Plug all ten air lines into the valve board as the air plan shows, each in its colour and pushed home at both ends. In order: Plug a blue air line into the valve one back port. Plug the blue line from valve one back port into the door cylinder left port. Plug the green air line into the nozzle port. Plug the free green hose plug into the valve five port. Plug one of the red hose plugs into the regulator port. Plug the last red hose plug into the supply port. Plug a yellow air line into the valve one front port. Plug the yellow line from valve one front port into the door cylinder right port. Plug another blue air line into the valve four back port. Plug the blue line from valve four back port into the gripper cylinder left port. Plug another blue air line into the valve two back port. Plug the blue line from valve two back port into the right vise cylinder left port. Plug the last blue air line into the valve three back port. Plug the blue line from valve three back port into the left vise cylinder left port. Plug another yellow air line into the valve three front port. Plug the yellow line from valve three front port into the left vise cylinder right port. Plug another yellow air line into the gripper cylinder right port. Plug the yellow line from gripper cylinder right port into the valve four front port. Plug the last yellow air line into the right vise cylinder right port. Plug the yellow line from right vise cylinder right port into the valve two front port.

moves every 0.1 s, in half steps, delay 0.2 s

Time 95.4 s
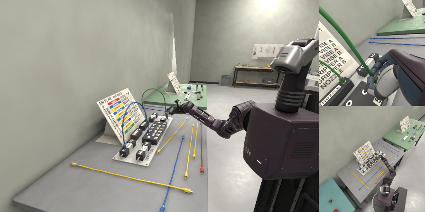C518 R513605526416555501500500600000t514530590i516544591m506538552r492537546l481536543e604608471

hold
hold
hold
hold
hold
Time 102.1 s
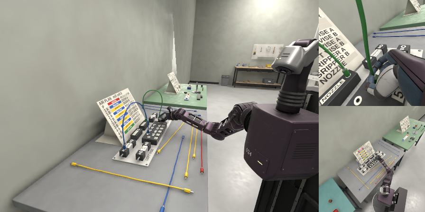C518 R500617526416554501501500600000t515532588i516544589m506538552r492536546l481536543e593611469

hold
hold
hold
hold
hold
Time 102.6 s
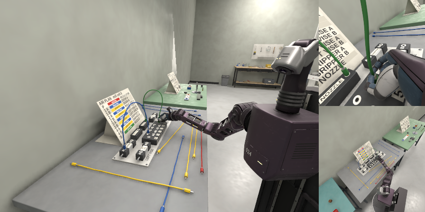C518 R500618526416554501501500600000t515532588i517544589m506538552r492536546l481536543e593611469

hold
R499514497t503523485i504480485m500499501r500500501l500499500
R499510497t502514493i502489494m500499504r500498502l501498502
R500506500t499500500i499503501m499500505r500499504l501498505
R501504498t499493502i498511502m499499507r500499505l501498506
R499504497500500500500t499492503i498512503m500500504r500499504
R501502498t498492502i498511502m500500502r500500502l500500503
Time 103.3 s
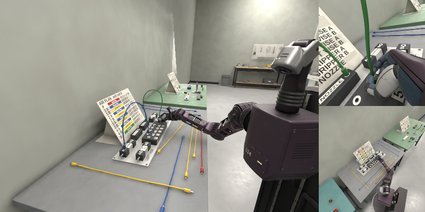C518 R500618526416554501501500600000t515531589i516546589m505538557r492535550l482533546e593611469

R509490497t499495501i499503501m500500502r500500502
R522480497t500499500i500499500m500499503
R540458499t500501500r500500502e538484513
R554442503501500498500m500500501
R561432518503502491500
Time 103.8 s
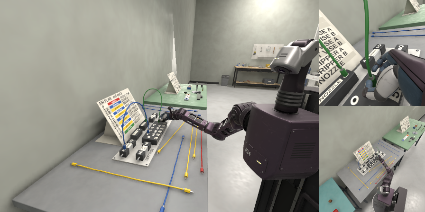C518 R503616526416554501501501600011t514522591i514556592m505536562r492534554l482533550e595611469

R560436541506506483500r500500501
R551448567506510475500
R546462589509514467500
R547472602511514461500e487422546
R553476602509512459500
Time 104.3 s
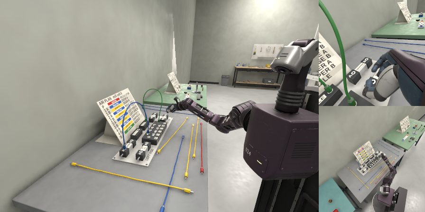C518 R517602536424564506506497600010t514523591i514555592m505537562r492534555l482533550e603602476

R560480598507508458500
R568486594507504458500
R571494578507498460500
R573500560506492462500
R570504529509482467500
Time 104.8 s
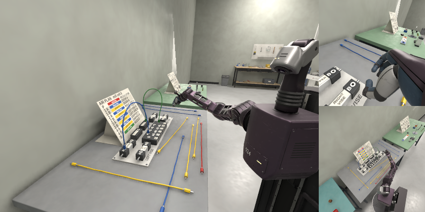C518 R532599561450585515509487599010t514523591i514555592m505537562r492534555l482533550e600585485

R564506504511474472500
R560510484513468475500
R558510477513466475500e552518488
R557510474512464477500
R554508476509464478500
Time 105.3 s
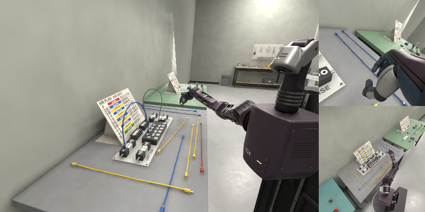C518 R548600565470594515486480597010t514523591i514555592m505537562r492534555l482533550e604583485

R554510476509466478500
R555510474512466477500
R555510474512466477500
R555510474509464478500
R555510474509464478500e533512482
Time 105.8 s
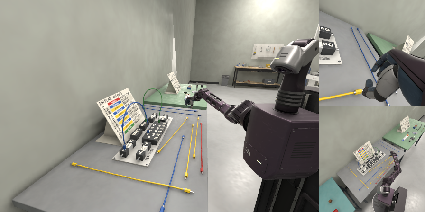C518 R563603560484597518454476586010t514523591i514555592m505537562r492534555l482533550e617587481

R555510474509464478500e530516480
R553512473512464477500
R551516475512464477500
R545526479512466477500
R537538483509466478500
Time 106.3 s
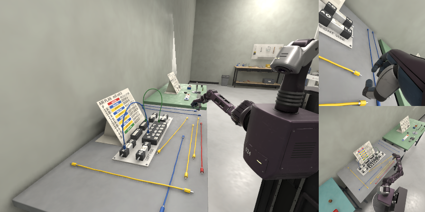C518 R577606554496597524427481565010t514523591i514555592m505537562r492534555l482533550e626590476

R528548484509466478500
R524552485509464478500
R524554485510466476500
R521552486511468478500
R516542489508474484500
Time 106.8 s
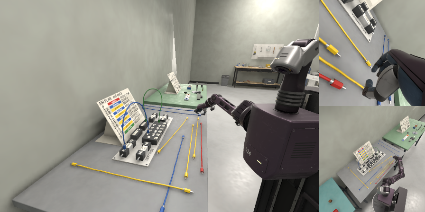C518 R586616551506594533408492539010t514523591i514555592m505537562r492534555l482533550e633592472

R511528493506480489500
R506514496
R501506496501496496500
hold
hold
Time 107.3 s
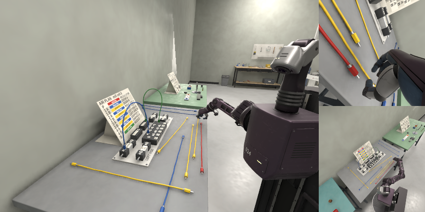C518 R589624549509592539403500523010t514523591i514555592m505537562r492534555l482533550e635593469

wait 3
R497498497
hold
hold
R499498497
hold
hold
R496506488e494518492
R492516479e493532483
R490530467502502501500e498542474
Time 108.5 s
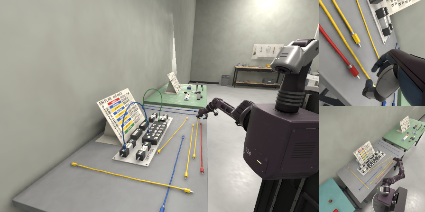C518 R589624549510592539403501523010t514523591i514555592m505537562r492534555l482533550e635593469

R489538463
R492538468
R494532479
R495522490
R497512495
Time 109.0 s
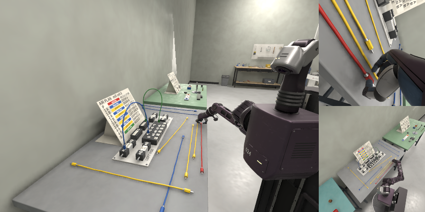C518 R587632542510591540403500524010t514523591i514555592m505537562r492534555l482533550e635601464

R499504497
hold
hold
Rt501504500i501495500
R499502497500500500500
Ri501495500
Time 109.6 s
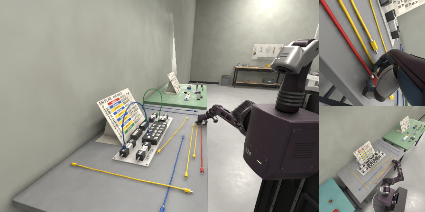C518 R587634542510591540403500524010t514524591i514556592m505537562r492534555l482533550e635603462

Rt500502500i501494500
Rt500502500
Rt500497499i501494499
Ri501494499
Rt500497500i501494499
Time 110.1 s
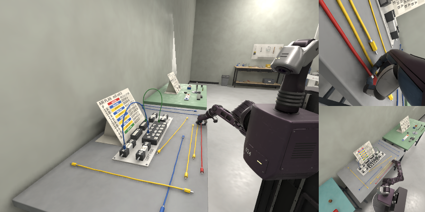C518 R587634542509591540403499524003t515528591i515551593m505537562r492534555l482533550e635603462

Ri501494499
Rt500503499i501496497
Rt500508497i501492495m500500497r500500497l500500498
Rt501512495i502490494l501500498
hold
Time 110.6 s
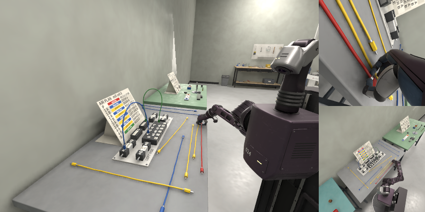C518 R587634542509591540403499524003t515526590i516547591m505537562r492534555l482533550e635603462

Rm500500497r500500498l501500498
Ri502491495r500500498
Ri502490495m500500497r500500498l500500498
Rt501509496m500500497r500500498l500500498
Rt501511494i502488493r500500498
R501500498t502519489i504482487m500500498r500501498l500500498
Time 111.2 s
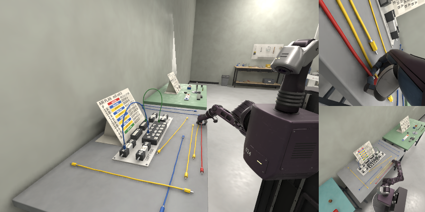C518 R587634542509591540403499524000t515529589i516545591m505537557r492534551l482533546e635603462

R501494498t503522486i505479483m500501498l500501498
R496480499499500502500i505479483r500501498
R486466504500500506500t503522485
R465450510499500515500i505479482r499501499l500501499
R444440515498502525500i505478482
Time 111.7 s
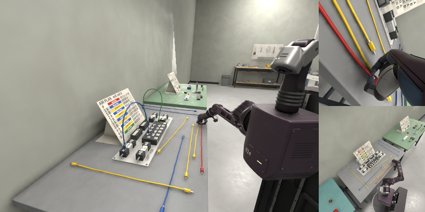C518 R587632542508591539403499524000t515530590i516544591m505538553r492535548l482534544e635602463

R425438515496504532500
R414440512492506537500
R405442500487506538500t504523484i506478481
R402446491484506537500
R402452478479506533500
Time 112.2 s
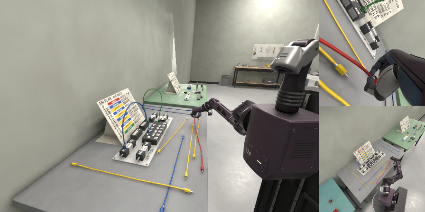C518 R570618545488593536407477527000t515530590i516544592m505538553r491536547l482535543e628601468

R401456467475506530500
R402462457472506527500
R402466451470506526500
R404468447467504523500
R405470443465504522500
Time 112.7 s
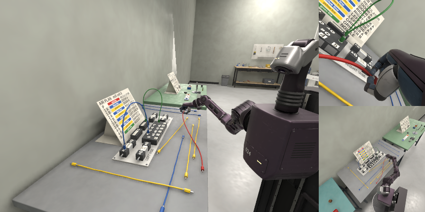C518 R546607538465592518417461539000t515530590i516544592m505538553r491536547l482535543e617602473

R406470440464504520500
R407474438463504517500
R409474438463504515500
R411476437462504513500
R411480437461504510500
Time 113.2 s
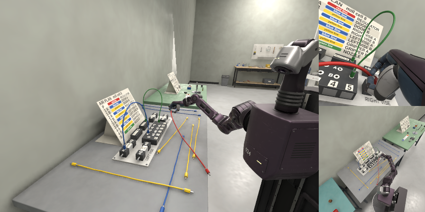C518 R522600523451587493425462553000t515530590i516544592m505538553r491536547l482535543e607603475

R410486441460504508500
R412496448460502508500
R411506456460502508500
R413516465460502506500
R413524471460500506500
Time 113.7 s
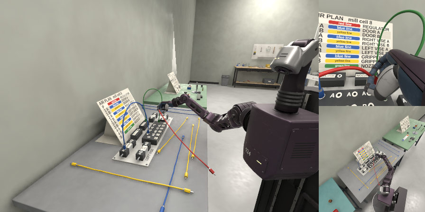C518 R501597509444576467429476566000t515530590i516544592m505538553r491536547l482535543e594601477

R415530478460500506500
R418534486463500505500
R435530491469502505500
R454522493480500504500
R477512494489500503500
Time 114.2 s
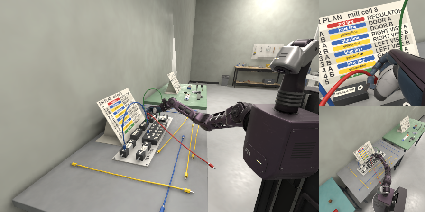C518 R480603503442559445429496571000t514530590i516544592m505538553r491536547l482535543e578599476

hold
R501500498500502500500
hold
hold
hold
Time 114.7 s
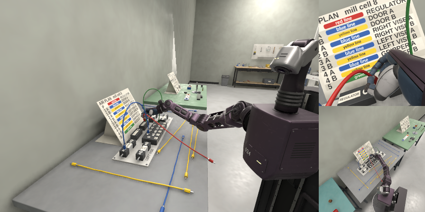C518 R475605502440554441430500571000t514530590i516544592m505538553r491536547l482535543e571598474

hold
R493504489
R482510477
R466520462
R457526452
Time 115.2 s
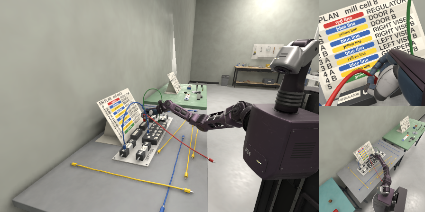C518 R474606501440555441430500571000t514530590i516544592m505538553r491536547l482535543e571599474

R456530454
R466528463
R482522479
R493514489
hold
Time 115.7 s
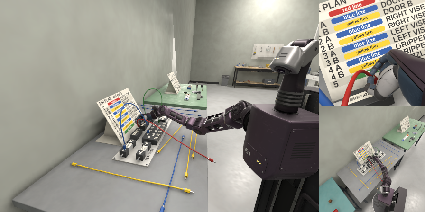C518 R465612492441555441430500571000t514530590i516544592m505538553r491536547l482535543e566602469

hold
hold
hold
hold
R503498499
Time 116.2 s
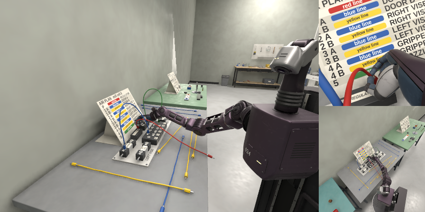C518 R465614491440554441430500571000t514530590i516544592m505538553r491536547l482535543e565603468

R505498497
hold
hold
R501498498
hold
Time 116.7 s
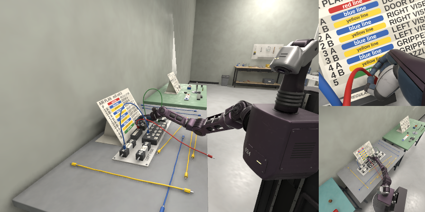C518 R465614491440555441430500571000t514530590i516544592m505538553r491536547l482535543e566603468

hold
R499498497
R496500499
R496504499
R499508497
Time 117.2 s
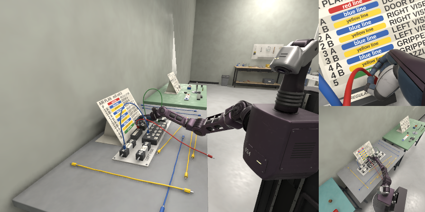C518 R465614491440554441430500571000t514530590i516544592m505538553r491536547l482535543e565603468

R501506498
R503504499
R503502503
R506500506
R508500509
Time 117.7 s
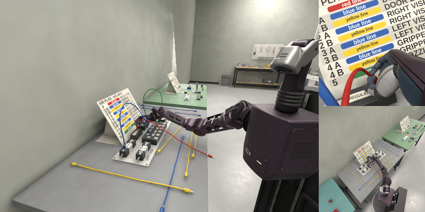C518 R465615491440554441430500571000t514530590i516544592m505538553r491536547l482535543e565603467

R509500511
R509500511502502501500
R509502511
R508504509
R504508506
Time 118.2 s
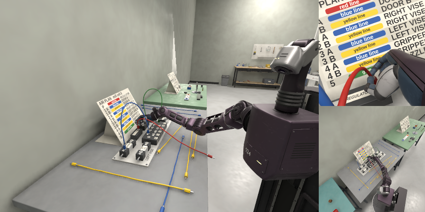C518 R466614494440554442430499572000t515530590i516544592m505538553r491536547l482535543e565602468

hold
hold
hold
hold
hold
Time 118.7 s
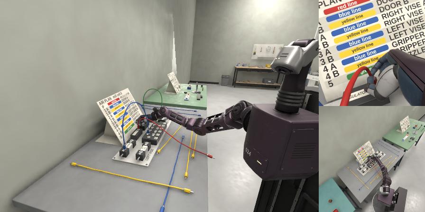C518 R466615495439554442430499572000t515530590i516544592m505538553r491536547l482535543e566603468

hold
hold
hold
hold
hold
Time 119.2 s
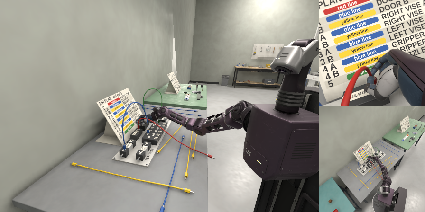C518 R466615495439554442430499572000t515530590i516544592m505538553r491536547l482535543e566602468

R504508495
R504512493t504526481i506477478
R504516495i506476478
R503518499t504526480
R503522499
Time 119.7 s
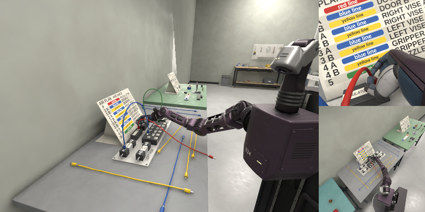C518 R467615494439554442430499572000t515530590i516544592m505538553r491536547l482535543e566603468

R503526499
hold
hold
hold
R498526499
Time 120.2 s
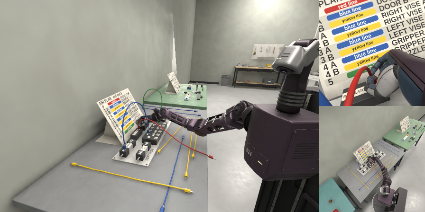C518 R467616494438554442431498572000t515530590i516544591m505538553r491536547l482535543e566604468

R496526499
R496528499
R498530499
hold
hold
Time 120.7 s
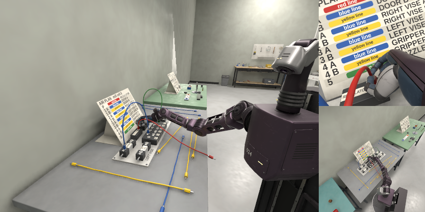C518 R467616494439554442431498572000t515530590i516544591m505538553r491536547l482535543e566603468

hold
hold
R501516498t504526481
R501510498t503521486i504480484m500500501r500500501l500500501
R501506498t501509495i501494494m500499505r501498503l500499503
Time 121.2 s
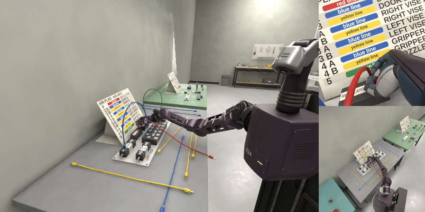C518 R467617494439554442431498572000t515530590i516544591m505538553r491536547l482535543e566604467

R501504498t500496500i499508499m500499507r500499505l500499504
Rt499494501i498511500m500500505l501498505
R502502501t499492502i498511501m500501503r500500502
R505494504t499493502i499507501m500500502r500500502
R513484506t499496501i500502501m500500503l500500502
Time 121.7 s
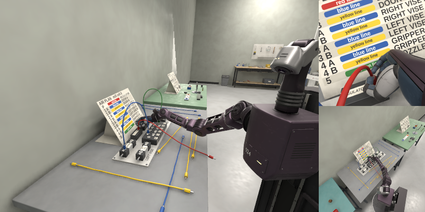C518 R467618495440554442430499572005t516527590i515552591m505537560r491535552l482533548e566604468

R529472514t500500499i500499500r500500502
R546462519t500502499m500500501
R565454521
R576450519t500501500r500499501
R582448514
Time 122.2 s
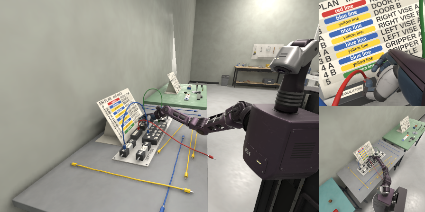C518 R473612498439555442431499572011t514523590i514556592m505537562r492534555l482533550e570603470

R580450514
R562462510
R542476507
R520488502
hold
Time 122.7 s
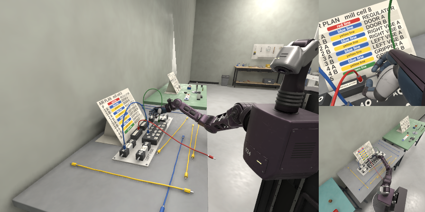C518 R490601502439555442431499572010t514524590i514556592m505537562r492533555l482533550e585602475

hold
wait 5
R499496497
R499486497e499484502
R501472496e500468500
R501456496e500454500
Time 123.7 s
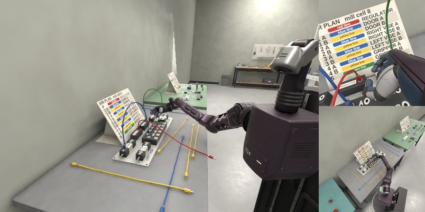C518 R492600502440554442430499572010t514524590i514556592m505537562r492533555l482533550e587602476

R501446496e497448501
R501438498e496444505
R501444498e497448503
R501448498e497450501
R501450498e497450501
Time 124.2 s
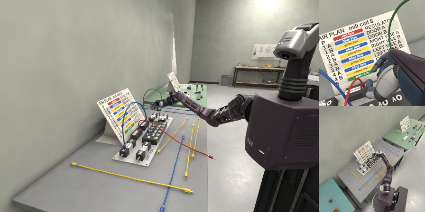C518 R492588502440555442430499572010t514524590i514556592m505537562r492533555l482533550e587592476

R501450498e497450501
R501452498e497452501
R499456497e497454501
R499456497e497454501
R501456496e498454499
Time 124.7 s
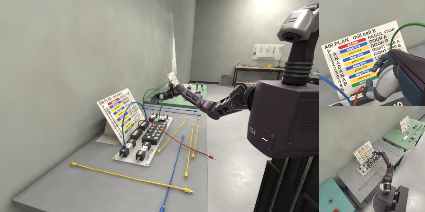C518 R492576503440555442430499572010t514524590i514556592m505537562r492533555l482533550e587580476

R501462496e499456497
R501474496e499466497
hold
hold
hold
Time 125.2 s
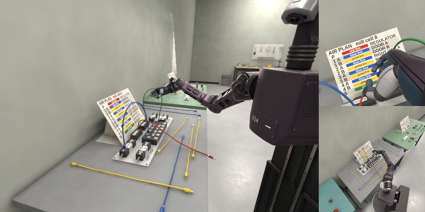C518 R492568502440555442430499572010t514524590i514556592m505537562r492533555l482533550e587569476

hold
hold
R501500496
R503508491507494498500
R510528476517486493500
R521554454530472487500
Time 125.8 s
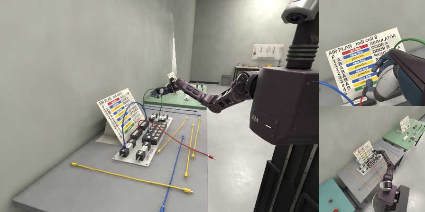C518 R492568502440555442430499572010t514524590i514556592m505537562r492533555l482533550e587569475

R536580434542460482500e541510497
R552600418553446480500e556508497
R574616404559432480500e566508497
R596624395559418480500e574504493
R619628388557408481500e581498491
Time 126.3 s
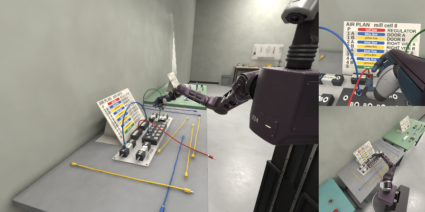C518 R501587489466579449411490545010t514524590i514556592m505537562r492533555l482533550e595571475

R639622384552400483500e587488491
R654608384542396488500e589482491
R659588388532396492500e585472492
R656566398520402496500e578466492
R644546406511412499500e570462492
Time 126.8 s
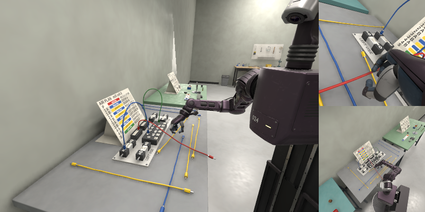C518 R534616463506598480407498464010t514524590i514556592m505537562r492533555l482533550e615570472

R631530417504424501500e561462493
R607516432499440504500e548464495
R580506448497454503500
R549502468496472501500
R520500483498486499500
